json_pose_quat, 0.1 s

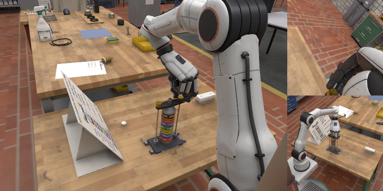R 532 -114 250, 0 -1 -100, -79 -61 0, 16, tips 20 47 176, 34 82 178, 9 86 178, -14 57 91, -30 56 82. Base. Camera -100 295 725, 78 -30 -55, -34 -94 3
{"arm": {"position": [0.532, -0.114, 0.250], "rotation": [0.003, 0.898, -0.440, 0.001], "gripper": 0.016, "thumb": [0.020, 0.047, 0.176], "index": [0.034, 0.082, 0.178], "middle": [0.009, 0.086, 0.178], "ring": [-0.014, 0.057, 0.091], "little": [-0.030, 0.056, 0.082]}, "base": [0.000, 0.000, 0.000]}

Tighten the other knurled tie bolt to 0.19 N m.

{"arm": {"position": [0.532, -0.115, 0.250], "rotation": [-0.001, 0.869, -0.495, 0.002], "gripper": 0.001, "thumb": [0.023, 0.065, 0.170], "index": [0.032, 0.075, 0.175], "middle": [0.009, 0.077, 0.174], "ring": [-0.014, 0.057, 0.087], "little": [-0.029, 0.057, 0.078]}}
